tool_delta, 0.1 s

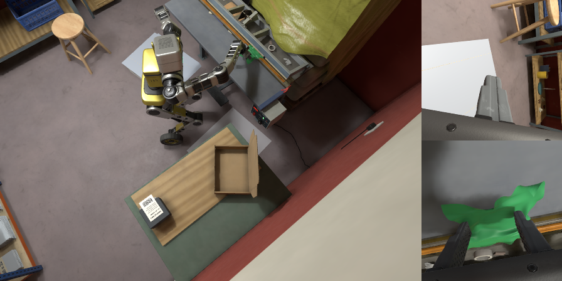R 253 1446 1137, 42 85 33, -61 0 79, 60. L -413 1712 1349, -75 58 32, -21 -67 71, 0. Base. Camera 2233, 0 95 33, 100 0 0

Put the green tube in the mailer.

R504500505 L500500500 B500500500
